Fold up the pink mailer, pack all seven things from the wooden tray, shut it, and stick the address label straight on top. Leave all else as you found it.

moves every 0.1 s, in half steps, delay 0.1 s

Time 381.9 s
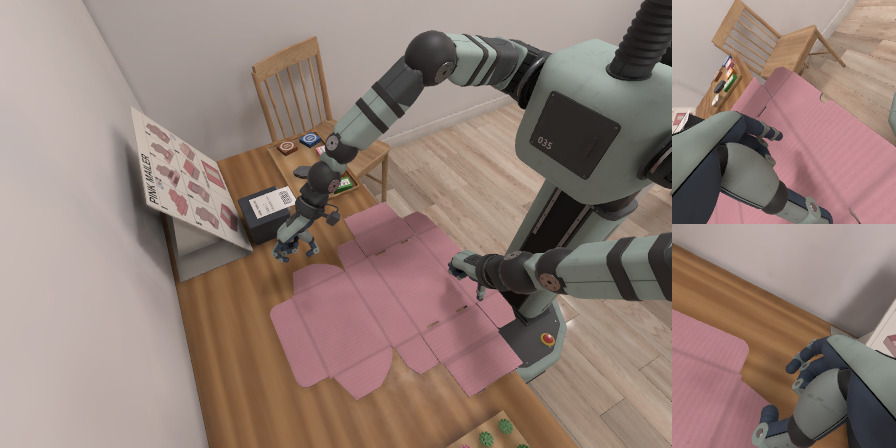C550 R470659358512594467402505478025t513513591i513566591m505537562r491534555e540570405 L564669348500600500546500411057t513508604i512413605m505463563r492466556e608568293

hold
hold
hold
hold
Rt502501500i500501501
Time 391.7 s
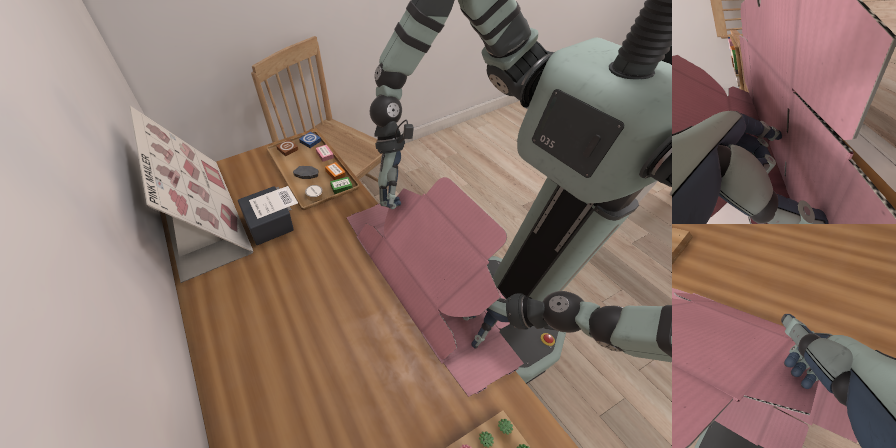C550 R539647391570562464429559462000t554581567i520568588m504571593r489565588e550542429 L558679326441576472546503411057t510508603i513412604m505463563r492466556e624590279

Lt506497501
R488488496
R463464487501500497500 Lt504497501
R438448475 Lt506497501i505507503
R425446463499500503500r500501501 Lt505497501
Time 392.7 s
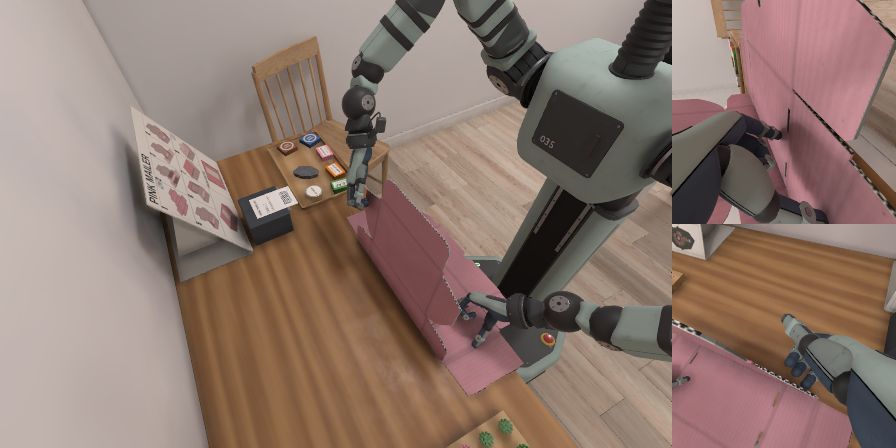C550 R509635376559569459420542457000t554581567i520568588m504571593r489566590e547545430 L558679326441576471546502411058t510508603i513412604m505463563r492466556e624589279

R408530485480502531500 Lt506497501
R413534513481502527500 Lt504497500i505509503
R420534542481502523500 Lt505497500
R462526562490498523500 L506496504500500489500t506497500
R521514569500490526500 L510464513507500480500
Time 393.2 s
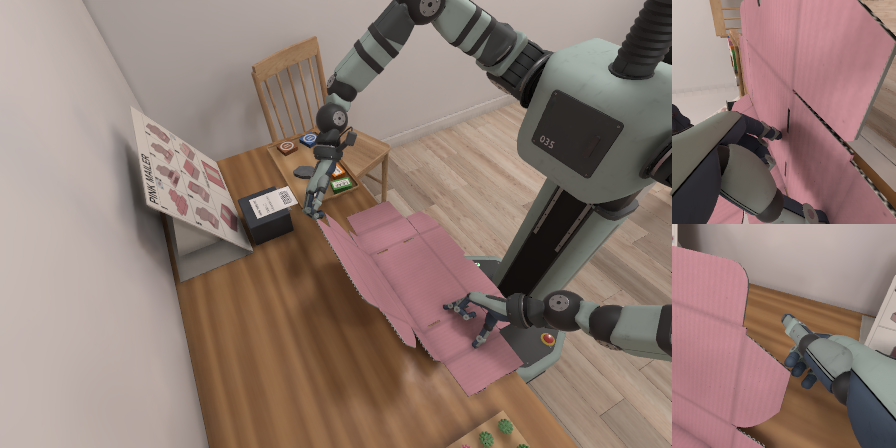C550 R488642380542574448413517453000t554581567i520568588m504571593r489566589e536557436 L558679326442576471547502412057t511508603i513412604m505463563r492466556e624588279

R565504556505482528500 L504444522513500473500t504496501
R586504537509480529500e529462486 L491442521516498470500t499500501i498498499
R583510519513480527500e531466469 L476452516516494466500t497502501i496494498
R575516505515478526500 L465462509518492465500i496493498
R569518494517478526500 L458468508519492467500t498502500
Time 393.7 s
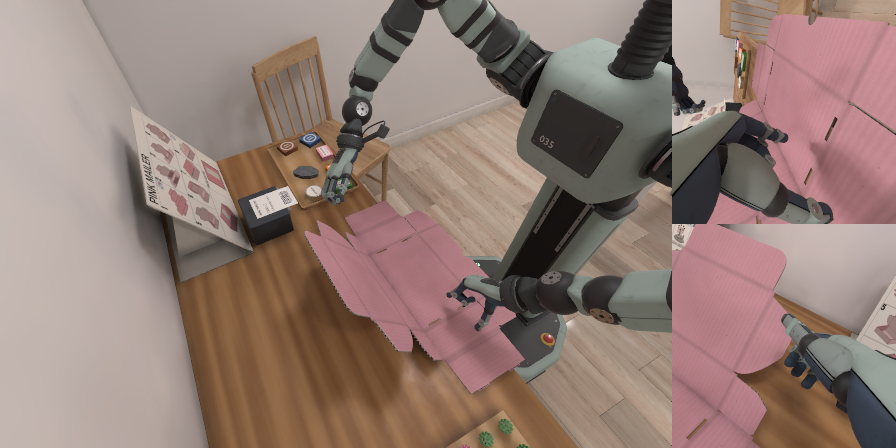C550 R507646390528588461421498438000t554581567i520568588m504571593r489566589e544548433 L555666331469593482550500413054t514507604i514417606m505463563r492466556e618568287

R568520486518480525500 L458470508520494469500i499496499
R561520487518482523500 L465472509517494472500t499501500
R552516490514484520500 L473476508513494478500
R533510496509488512500 L483484507509496486500
R514504499
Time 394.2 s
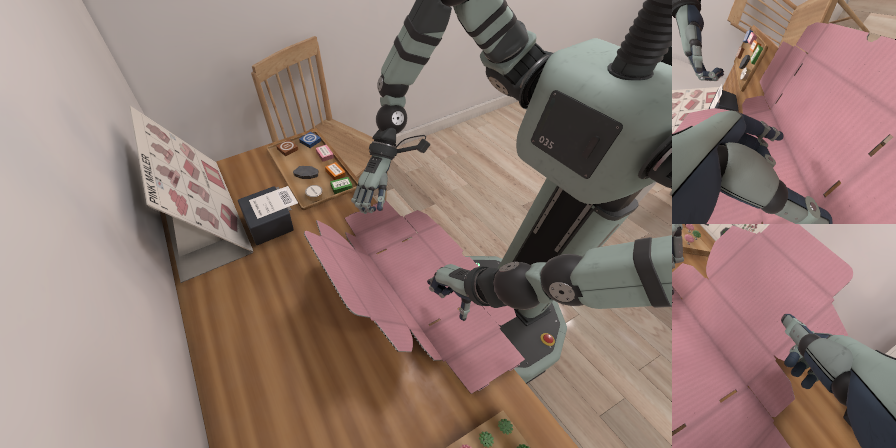C550 R520651388515596477432493427000t554581567i520568588m504571593r489566589e550544422 L547660333491599494554500416057t512509604i513414605m505463563r492466556e611564293

R503502501
R501500502 L501500502
hold
R501498502499500503500
hold
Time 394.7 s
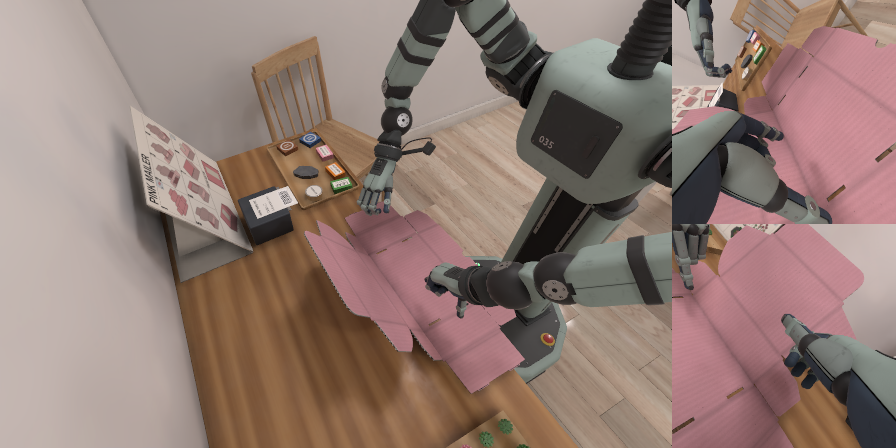C550 R521651388515596478433493426000t554581567i520568588m504571593r489566589e550544422 L547660333492600495554500416057t512508604i513414605m505463563r492466556e611564293

R503500501500500500500
R503500501
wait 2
B499500500
L503498501 B490499500
B475498501
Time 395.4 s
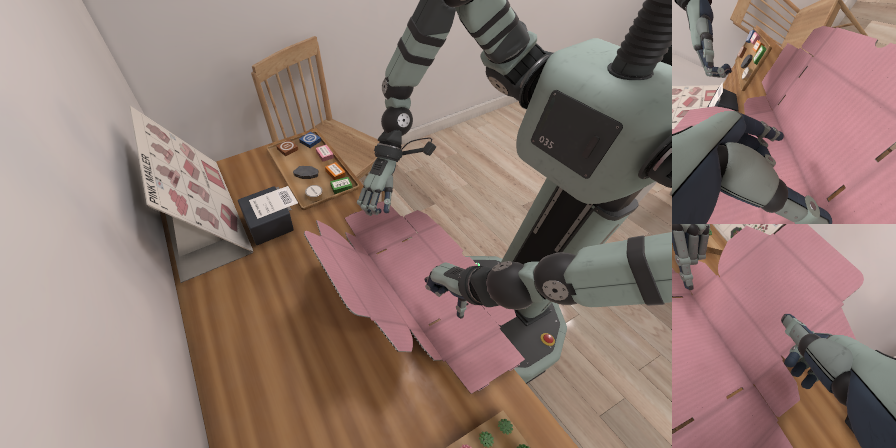C550 R521651388515596478433493426000t554581567i520568588m504571593r489566589e551544423 L547660333492600495554500416057t512508604i513414605m505463563r492466556e612564294

B460497501
B449497501
B445497501
B449497501
L494504496 B458497500
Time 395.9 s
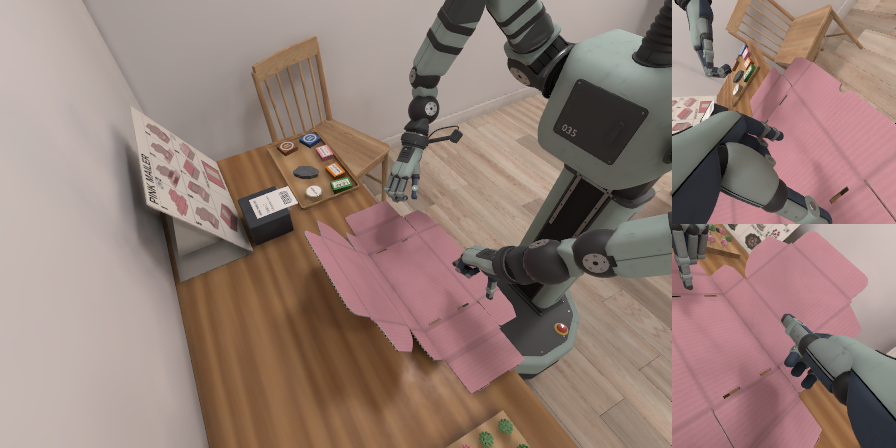C550 R543650400514596478433493426000t554581567i520568588m504571593r489566589e573544436 L569659346492600495555500416057t512508604i513414605m505463563r492466556e635564307

B472498500
B489499500
hold
hold
hold
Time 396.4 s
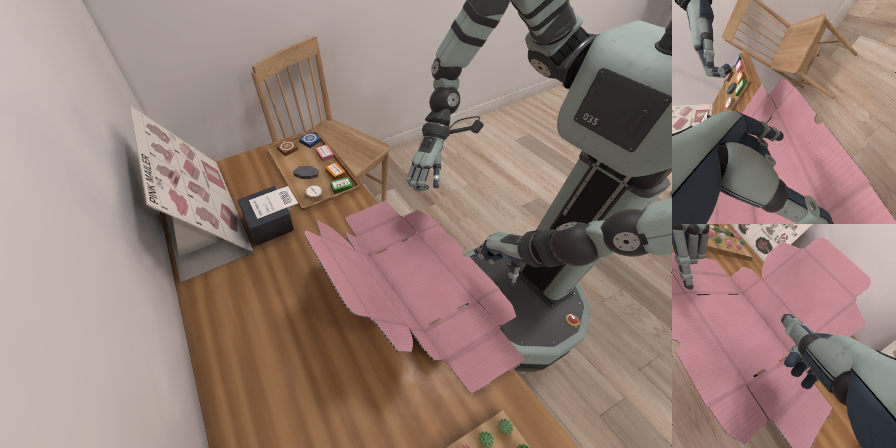C550 R550651405515596478433493426000t554581567i520568588m504571593r489566589e579545440 L576660350492600495555500416057t512508604i513414605m505463563r492466556e640565311

hold
hold
hold
hold
hold
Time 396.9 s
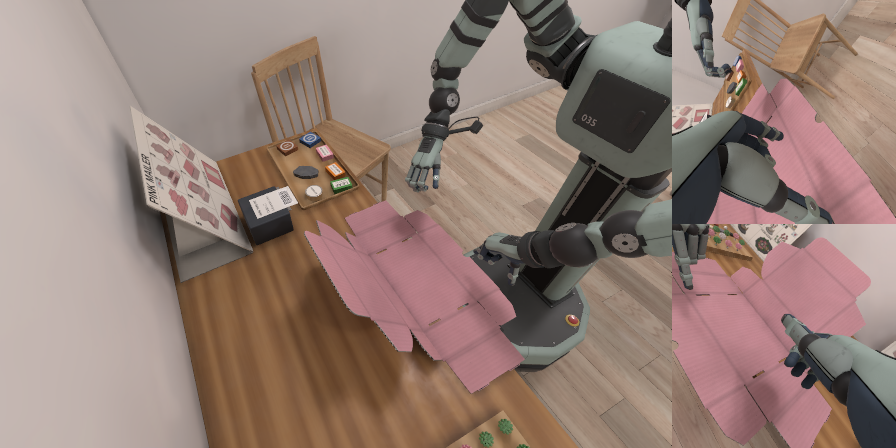C550 R550651405515596478433493426000t554581567i520568588m504571593r489566589e579544440 L577659351492600495555500416057t512508604i513414605m505463563r492466556e640564311

Rt502498501i500501502m500499500
Rt509482511i498505509m500493498r500496499
Rt506456527i496513515m500478489r501483493
Rt483433535i494515513m501472480r502472480 L503498501
Rt454426526i495512507m501475474r503474471
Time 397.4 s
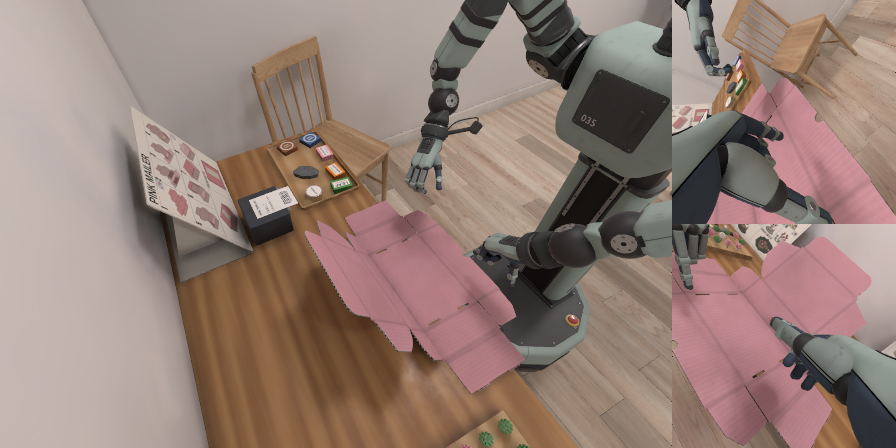C550 R550651405515596478434493426000t563555585i517578601m504556587r489555585e579544440 L576660351492600495555500416057t512508604i513414605m505463563r492466556e641564311

Rt457447512m501487482r502484475
Rt469471500i499504500
Rm500498495r500498494
Rt494496498
R508504493501498504500t497505501i500497501r500500499 L487504499
